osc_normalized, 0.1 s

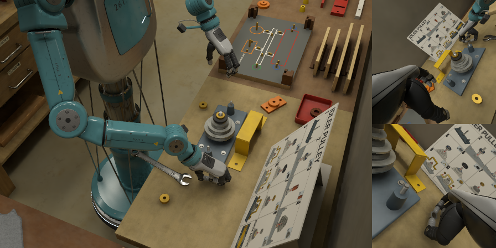R 491 -255 864, 0 0 -100, 99 15 0, 6, tips 18 31 106, 18 61 108, 6 44 64. L 381 91 1013, 0 0 -100, -94 34 0, 72, tips 15 -3 124, 24 -90 125, 6 -90 125. Base. Camera 730 -896 1899, -30 60 -74, 91 40 -4

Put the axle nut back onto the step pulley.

[-0.006, 0.025, 0.068, 0.000, 0.000, 0.048, 1.00, 0.000, 0.000, 0.000, 0.000, 0.000, 0.000, 0.000, 0.000, 0.000, 0.000, 0.000, 0.000, 0.000, 0.000, 0.000, -0.50, 0.000, 0.000, 0.000, 0.000, 0.000, 0.000, 0.000, 0.000, 0.000, 0.000, 0.000, 0.000]
